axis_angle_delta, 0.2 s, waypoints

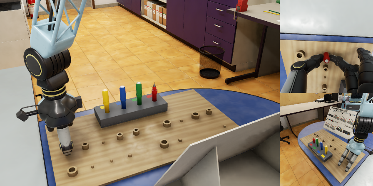R 770 -55 42, 4 -3 -100, 79 -62 5, 13, tips 0 -19 175, 30 102 173, 0 17 178, -30 104 172. Camera 254 378 566, 44 -75 -49, -87 -49 -3

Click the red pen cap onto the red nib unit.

position: 0.0 0.0 0.8; gripper: 0.0; thumb: 0.0 1.7 -0.7; index: 0.0 -0.4 0.3; middle: 0.0 -2.6 -1.2; ring: 0.0 -0.3 0.2
